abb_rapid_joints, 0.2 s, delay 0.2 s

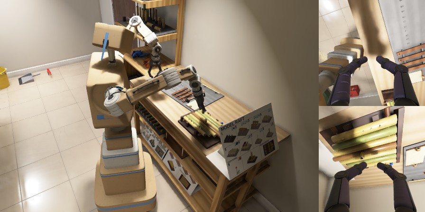R joints 118 1 -128 68 -55 21 67, 553 -125 149, 30 3 -95, -9 100 1, 24, tips 0 -20 146, 0 20 147. L joints 139 38 -122 127 -73 30 1, 310 289 190, -4 7 -100, 99 16 -3, 20, tips 0 19 146, 0 -18 146. Torso joints 457. Base. Camera 90 -1165 1010, 14 79 -60, 99 -17 1
T_ROB_R: MoveAbsJ [117.8,0.9,-127.6,68.4,-55.2,21.1,66.7], vmax, fine, tool0;
T_ROB_R: g_MoveTo 23.7;
T_ROB_R: Set_thumb [0.0,-20.2,145.8];
T_ROB_R: Set_index [0.0,20.1,146.8];
T_ROB_L: MoveAbsJ [139.2,38.1,-122.1,126.9,-72.6,30.3,1.0], vmax, fine, tool0;
T_ROB_L: g_MoveTo 20.4;
T_ROB_L: Set_thumb [0.0,18.6,145.9];
T_ROB_L: Set_index [0.0,-18.4,146.5];
Set_torso [456.7];
Set_base [0.0,0.0,0.0];

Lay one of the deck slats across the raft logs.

T_ROB_R: MoveAbsJ [117.9,1.0,-127.5,68.9,-55.3,20.9,66.9], vmax, fine, tool0;
T_ROB_R: g_MoveTo 23.9;
T_ROB_R: Set_thumb [0.0,-21.0,146.6];
T_ROB_R: Set_index [0.0,20.2,146.8];
T_ROB_L: MoveAbsJ [139.4,38.2,-122.1,127.2,-72.6,30.3,1.2], vmax, fine, tool0;
T_ROB_L: g_MoveTo 20.2;
T_ROB_L: Set_index [0.0,-17.9,146.4];
Set_base [9.0,44.6,11.9];
